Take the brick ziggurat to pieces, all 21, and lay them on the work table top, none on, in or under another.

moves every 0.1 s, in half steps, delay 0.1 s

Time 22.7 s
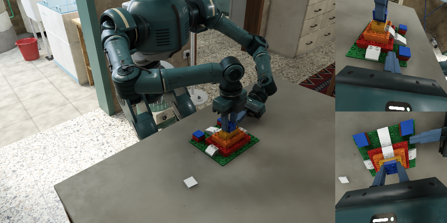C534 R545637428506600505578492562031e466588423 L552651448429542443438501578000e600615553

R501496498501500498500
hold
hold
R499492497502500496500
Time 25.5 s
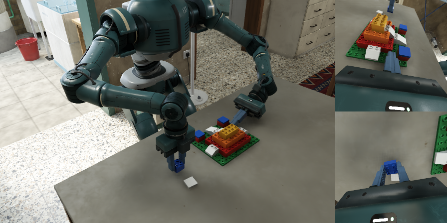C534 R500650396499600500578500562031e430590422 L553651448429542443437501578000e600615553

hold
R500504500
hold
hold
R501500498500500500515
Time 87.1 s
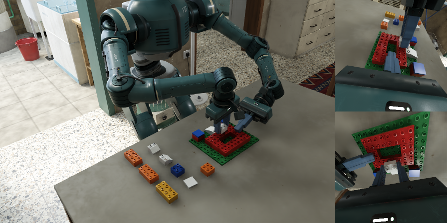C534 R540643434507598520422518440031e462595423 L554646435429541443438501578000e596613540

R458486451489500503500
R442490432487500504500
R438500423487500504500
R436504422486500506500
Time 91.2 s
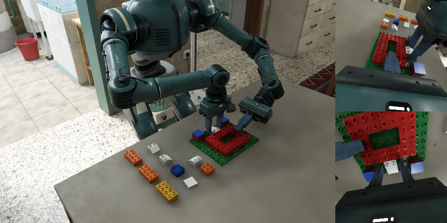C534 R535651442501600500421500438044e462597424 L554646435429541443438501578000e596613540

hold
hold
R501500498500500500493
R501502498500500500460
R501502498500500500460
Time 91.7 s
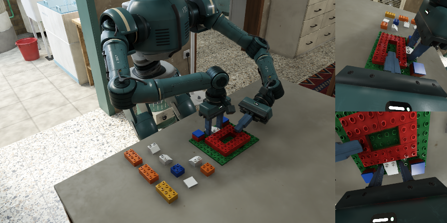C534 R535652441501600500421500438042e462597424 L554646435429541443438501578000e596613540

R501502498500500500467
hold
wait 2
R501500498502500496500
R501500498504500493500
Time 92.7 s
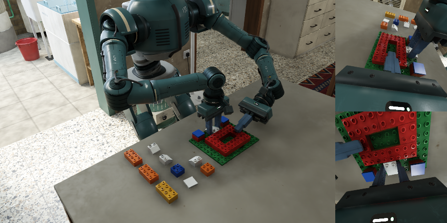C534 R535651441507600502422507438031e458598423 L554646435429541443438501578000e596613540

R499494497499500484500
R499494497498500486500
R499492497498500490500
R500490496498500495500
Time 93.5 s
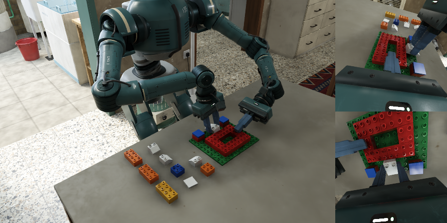C534 R534648441521598501423518438031e450598423 L554646435429541443438501578000e596613540

hold
hold
R493476496
R478454495499500502500e484470492
R445464494500500509500
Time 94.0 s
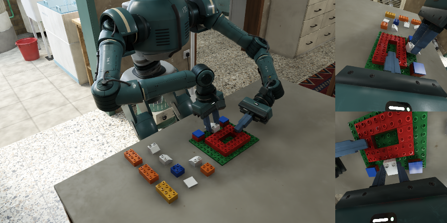C534 R534646441522598501423517438031e450597422 L554646435429541443438501578000e596613540

R417490491500500513500
R404502487500500513500
R402506486499500515500
R403506484499500515500
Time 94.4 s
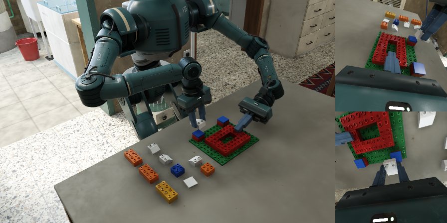C534 R521641439516599500422512438031e438592422 L554646435429541443438501578000e596613540

R407510484499500515500
R413520485500500513500
R429534486501500512500
R460544491
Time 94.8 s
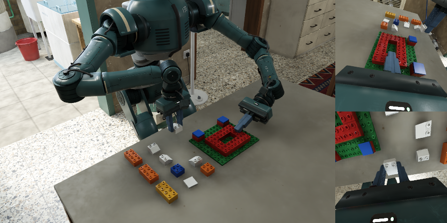C534 R498643436505600499421503438031e422590424 L554646435429541443438501578000e596613540

R488550494
R500540496499500502500
R503526499
R500512500
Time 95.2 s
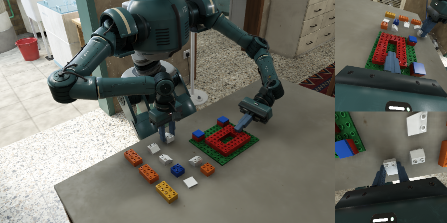C534 R492653434501600499421500438031e418592426 L554646435429541443438501578000e596613540

hold
hold
R500506500500500500514
hold
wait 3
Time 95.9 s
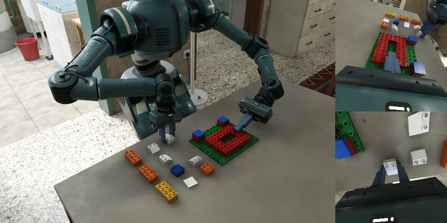C534 R493653434501600499422500438031e418592426 L554646435429541443438501578000e596613540

hold
hold
hold
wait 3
R501474498
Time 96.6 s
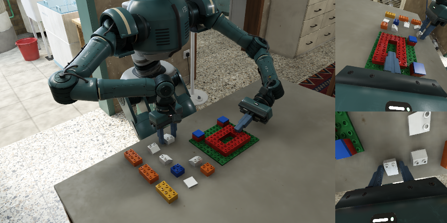C534 R492654434501600499422500438045e418592426 L554646435429541443438501578000e596613540

R503448499500500500503 L501520503
R516442495
R535452489500500500496 L501522503
R562476480e563496478 L501524503
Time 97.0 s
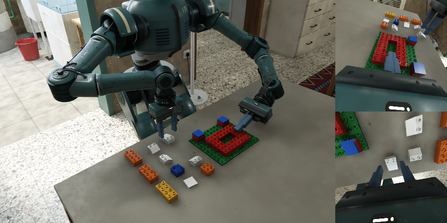C534 R494645434502600499422501438048e419590425 L554646435429541443438501578000e596613540

R584496471
R596504466502500501500
R595504468 L501526503
R595502468500500500500
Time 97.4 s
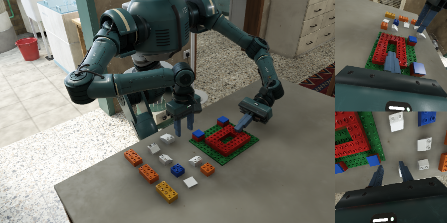C534 R510642429501600499421501438044e435590421 L554646435429541443438501578000e596613540

R592502469
R589502471500500500500
R581506474
R551520483
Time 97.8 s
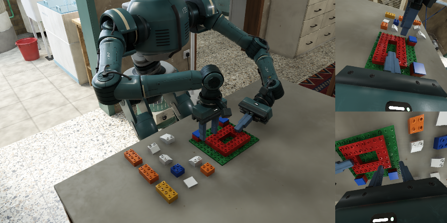C534 R530642423500600500421500438044e455591421 L554646435429541443438501578000e596613540

R522534493
R504536497
R499530497
R499526497
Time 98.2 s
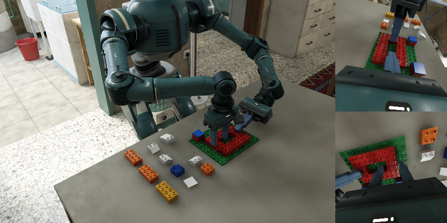C534 R536647421501600500421500438044e461593423 L554646435429541443438501578000e596613540

R499524497
R499516497
hold
R501502498
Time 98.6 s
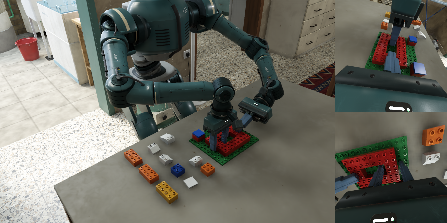C534 R536652421501600500421500438044e461595423 L554646435429541443438501578000e596613540

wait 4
R504502497
hold
hold
hold
R498502499500500500493
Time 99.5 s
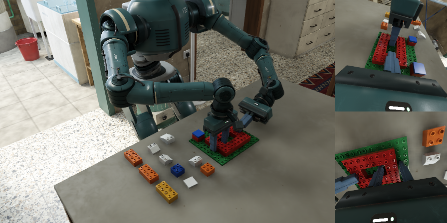C534 R536652421501600500421500438044e461595423 L554646435429541443438501578000e596613540

R496502500500500500460
R496502500502500501460
hold
hold
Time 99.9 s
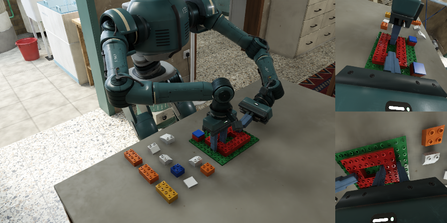C534 R535652421501600500421501438031e460595423 L554646435429541443438501578000e596613540

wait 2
R498500499504500497500
R498500499505500494500
R496500498510500489500
R496498498511500488500
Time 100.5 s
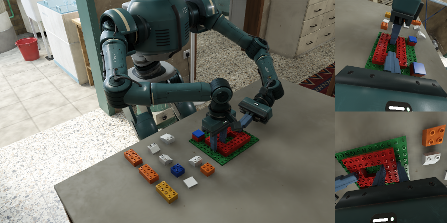C534 R535652421504600502422505438031e459596423 L554646435429541443438501578000e596613540

R496498498511500488500
R496496498511500488500
R496494498511500488500
R496492498510500489500
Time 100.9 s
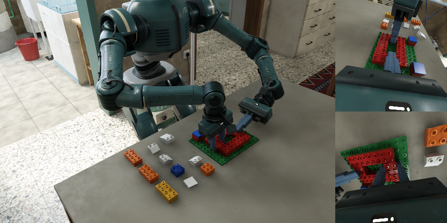C534 R535651421515598510423518439031e453597422 L554646434429541443438501578000e596613540

R498492499508500493500
R499494497
R501494498
R501492498
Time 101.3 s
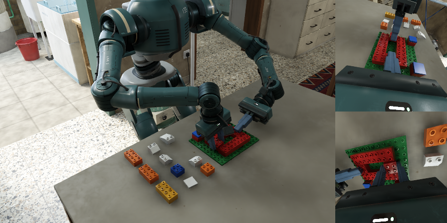C534 R535649420519597514424524440031e450598422 L554646434429541443438501578000e596613540

R500494500501500498500
hold
hold
R498474499
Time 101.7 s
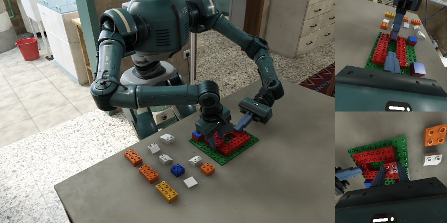C534 R535648420520597514424525440031e450597422 L554646434429541443438501578000e596613540

R490450497499500502500
R462454492494500508500
R429480484488500514500
R411500481485500517500
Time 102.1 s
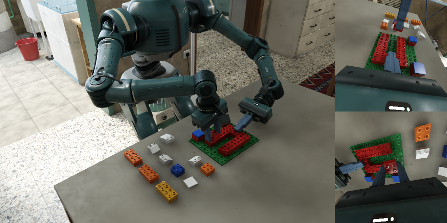C534 R529640419517598511423520439031e447593421 L553646434429541443438501578000e596613540

R406512481484500519500
R413528485485500517500
R429542489488500514500
R462552492494500508500
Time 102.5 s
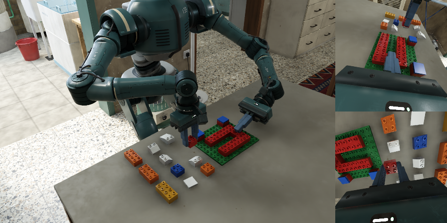C534 R510644416505600499421503438031e434591422 L553646434429541443438501578000e596613540

R488554494
R500542496
R502526496e502502501
hold
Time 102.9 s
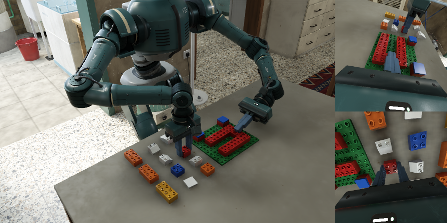C534 R506652415503600497421500438031e431594423 L553646434429541443438501578000e596613540

R501506498
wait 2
R501506498500500500515
R501506498500500500514
hold
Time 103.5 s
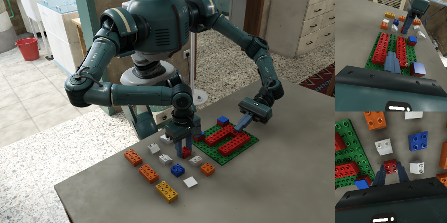C534 R506653415503600497421500438031e431593423 L553646434429541443438501578000e596613540

hold
hold
hold
R501472498
R504446500
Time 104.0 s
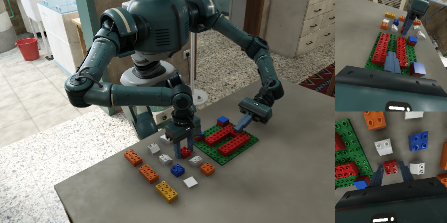C534 R506654415503600497421500438045e431594423 L554646434429541443438501578000e596613540

R515444514
R527460534502500501500
R543478556503500504500
R554492566504500505500
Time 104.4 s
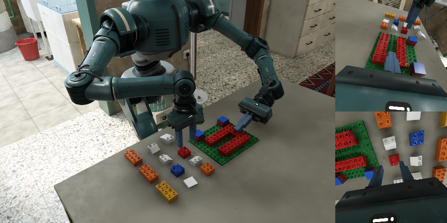C534 R509643419503600497421501438045e433591422 L554646434429541443438501578000e596613540

R550504564
R537512555
R522520532502500501500
R510526512
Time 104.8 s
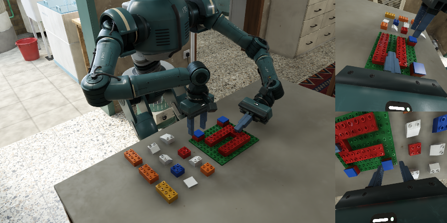C534 R519643432501600499421500438045e445593421 L554646434429541443438501578000e596613540

R502528501
R501524498
hold
R501506498
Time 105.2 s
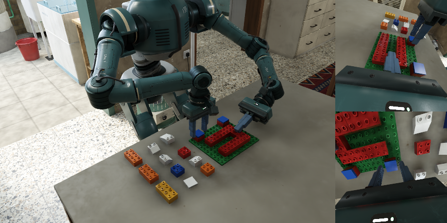C534 R520648434500600499421500438045e446595422 L554646434429541443438501578000e596613540

hold
hold
R501500498500500500492
R500502500
R500502500
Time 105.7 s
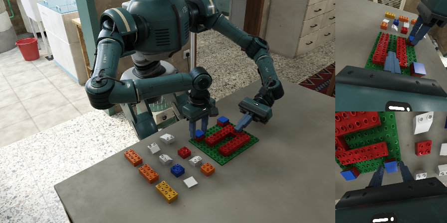C534 R520648434501600499421500438039e446595422 L554646434429541443438501578000e596613540

hold
R501502498500500500464
hold
hold
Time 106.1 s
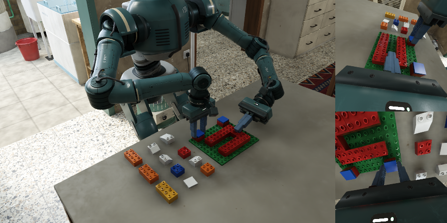C534 R520648434501600499421500438031e446595422 L554646434429541443438501578000e596613540

hold
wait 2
R503500499504500497500
R503500499505500494500
R503500499507500490500
